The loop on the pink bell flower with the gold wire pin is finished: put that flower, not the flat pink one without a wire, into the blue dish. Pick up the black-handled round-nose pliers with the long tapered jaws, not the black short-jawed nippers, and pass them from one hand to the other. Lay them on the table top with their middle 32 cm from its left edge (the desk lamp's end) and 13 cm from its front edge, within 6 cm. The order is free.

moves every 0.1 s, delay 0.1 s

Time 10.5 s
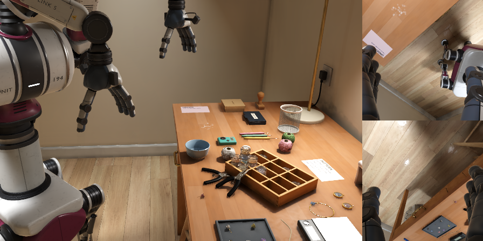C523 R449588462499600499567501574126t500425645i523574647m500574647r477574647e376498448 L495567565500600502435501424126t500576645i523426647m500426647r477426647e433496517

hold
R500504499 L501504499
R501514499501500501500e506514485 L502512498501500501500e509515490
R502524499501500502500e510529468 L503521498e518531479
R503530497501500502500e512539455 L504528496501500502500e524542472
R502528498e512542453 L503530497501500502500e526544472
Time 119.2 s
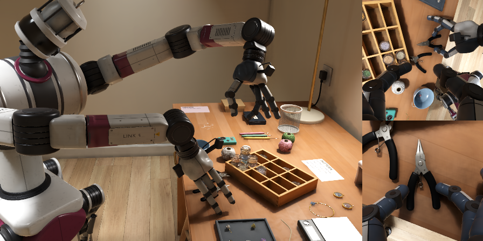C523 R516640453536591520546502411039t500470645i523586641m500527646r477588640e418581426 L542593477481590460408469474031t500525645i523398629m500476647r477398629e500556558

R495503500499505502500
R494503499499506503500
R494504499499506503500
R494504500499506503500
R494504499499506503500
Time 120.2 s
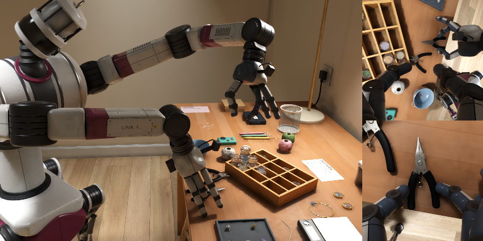C523 R511640452531594511528502404038t500471645i523586641m500527646r477588640e417577426 L542593477481590460408469474031t500525645i523398629m500476647r477398629e500556558

R493504499499505503500
R493504499499506503500
R494505499498506504500
R494504498499505504500
R494504498499504504500
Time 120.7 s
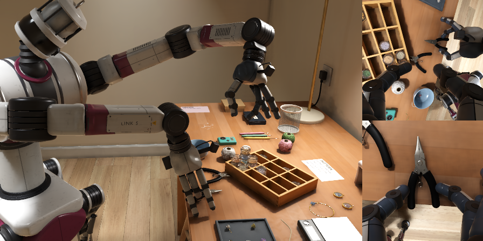C523 R507640452527596506517502401038t500471645i523586641m500527646r477588640e417574426 L542593477481590460408469474031t500525645i523398629m500476647r477398629e500556557

R493504498499505505500
R493504498499505505500
R494504498499504505500
R495504498499504504500
R496503499499503503500
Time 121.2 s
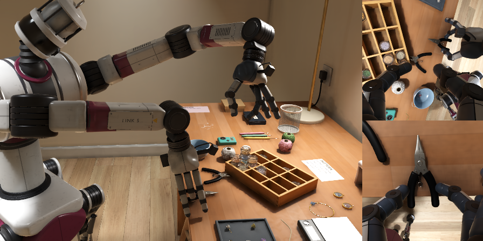C523 R504640451521598504508502400039t500470645i523586641m500527646r477588640e417573428 L542593477481590460408469474031t500525645i523398629m500476647r477398629e500556558

R496503499499502503500
hold
hold
hold
Rt500502500m500498500
R499502500t500501500m500499500
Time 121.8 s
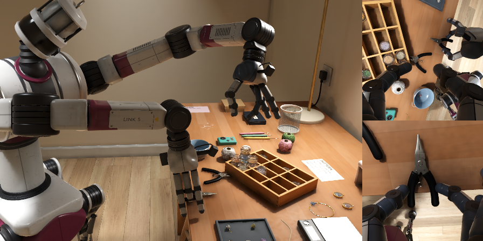C523 R503640450518598503506502400039t500470645i523586641m500527646r477588640e418573429 L542593477481590460408469474031t500525645i523398629m500476647r477398629e500556558

R499501500t500498500m500502500
Rt500497500m500503500
Rt500496500m500504500
R500500500t500492500i500505497m500508500r500504497
Rt500486500i500510494m500513500r500509493
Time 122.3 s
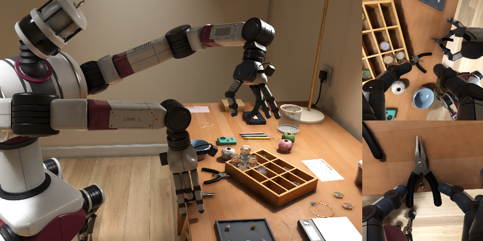C523 R503640450518598503506502400049t500466645i523587640m500532646r477588640e418573429 L542593477481590460408469474031t500525645i523398629m500476647r477398629e500556558

R500499500i500512492m500512500r500511492
Rt500493500i500510493m500506500r500510492
Rt500498500i500507494r500507495
hold
Ri500502498r500502498
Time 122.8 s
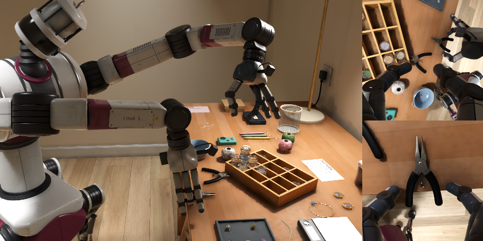C523 R503639450518598502506501400069t500456645i523599632m500543646r477602630e418573429 L542593477481590460408469474031t500525645i523398629m500476647r477398629e500556558

Ri500504496
R499500500500501501500i500504496r500501499
R497500500r500504496
R494500500499500502500i500504496r500504496
R492500499499500502500i500504496
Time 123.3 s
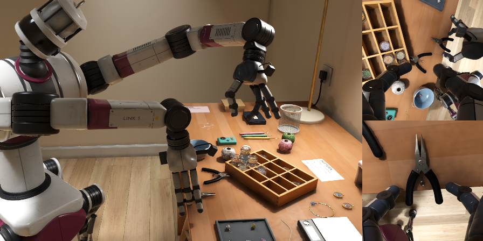C523 R502639450517599502505501400069t500456645i523598633m500543646r477600631e417572429 L542593477481590460408469474031t500525645i523398629m500476647r477398629e500556558

R492500500499500503500r500502498
R492500500499501503500
R494500500499501503500i500504496r500502498
R496501500499500503500
R499503500499500503500
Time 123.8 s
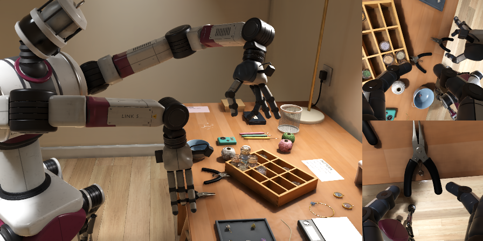C523 R498639450511599500504499400069t500456645i523598633m500543646r477598633e417571428 L542593476481590460408469474031t500525645i523398629m500476647r477398629e500556558

R500505500
R500505500i500504496r500503498
R500505500r500505496
Rr500504496
Ri500506494r500503497
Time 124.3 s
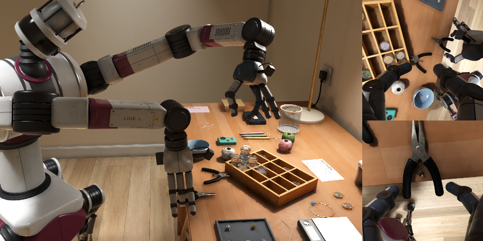C523 R498641450510600499504499400069t500456645i523598633m500543646r477601631e418572429 L542593477481590460408469474031t500525645i523398629m500476647r477398629e500556558

Rr500502498
Rr500503498
Rt500504500i500504496m500495500r500503497
R500501500t500505500
Rt500505500m500495500
Rt500505500m500495500
